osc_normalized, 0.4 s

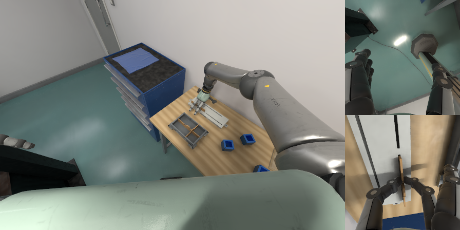R 653 -250 42, -7 8 -99, -63 76 11, 0, tips 0 -8 143, 23 89 139, 0 6 145, -23 90 139. L 266 474 406, 0 0 -100, 0 -100 0, 126, tips 0 76 145, 23 -74 147, 0 -74 147, -23 -74 147. Base. Camera 126 -3 722, 56 -4 -83, -7 -100 0

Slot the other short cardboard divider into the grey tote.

[-0.047, 0.042, 0.224, -0.019, -0.013, -0.213, 1.00, 0.000, 0.000, 0.000, 0.000, -0.032, 0.013, 0.000, 0.000, 0.000, 0.000, -0.020, 0.013, 0.000, 0.000, 0.000, 0.000, 0.000, 0.000, -1.00, 0.000, 0.000, 0.000, 0.000, 0.000, 0.000, 0.000, 0.000, 0.000, 0.000, 0.000, 0.000, 0.000, 0.000, 0.000]
